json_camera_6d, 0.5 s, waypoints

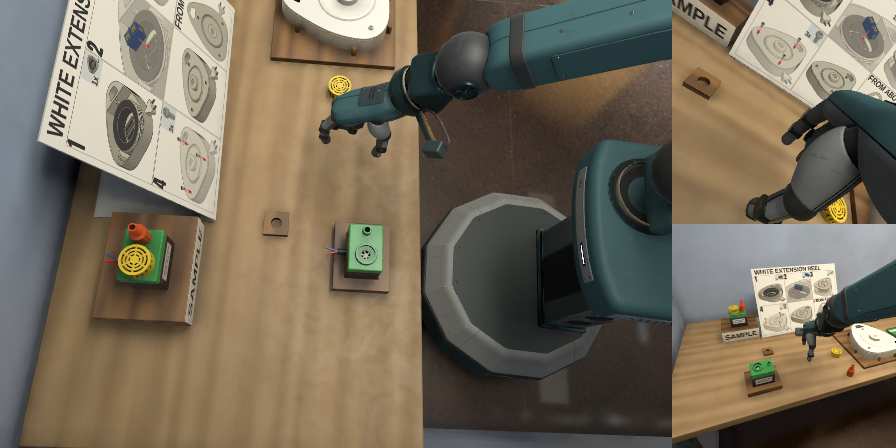R 24 -126 768, -9 37 92, -97 -25 1, 44, tips 15 6 125, 15 87 126, 6 43 74. Camera 769, 7 -31 -95
{"arm": {"position": [0.024, -0.126, 0.768], "rotation": [-0.231, 0.894, -0.383, -0.969, -0.248, 0.005], "gripper": 0.044, "thumb": [0.015, 0.006, 0.125], "index": [0.015, 0.087, 0.126], "middle": [0.006, 0.043, 0.074]}}

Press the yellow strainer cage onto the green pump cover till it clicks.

{"arm": {"position": [0.011, -0.253, 0.838], "rotation": [-0.383, 0.868, -0.316, -0.921, -0.384, 0.060], "gripper": 0.044, "thumb": [0.015, 0.006, 0.125], "index": [0.015, 0.087, 0.126], "middle": [0.006, 0.043, 0.073]}}
